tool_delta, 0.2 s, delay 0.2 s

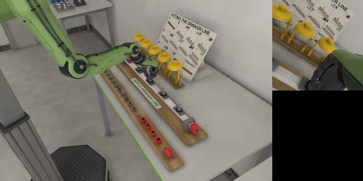R 29 676 941, 0 100 0, 91 0 42, 3, tips 15 37 125, 24 54 125, 6 56 126, -10 43 56. Base. Camera 786, -4 63 77, 100 7 0

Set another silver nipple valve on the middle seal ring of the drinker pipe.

R500499503500500500497t500508497i499496498m500495497r500500500
